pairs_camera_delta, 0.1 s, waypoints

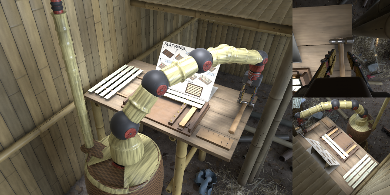R 594 14 1388, 1 80 61, 83 33 -44, 42. Base. Camera 1713, -2 -80 -61

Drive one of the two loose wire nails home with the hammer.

position x=+3 y=-5 z=+1 rotation rx=+0.0 ry=+0.1 rz=+0.1 | base forward=+0 left=+0 turn_left=+0.0
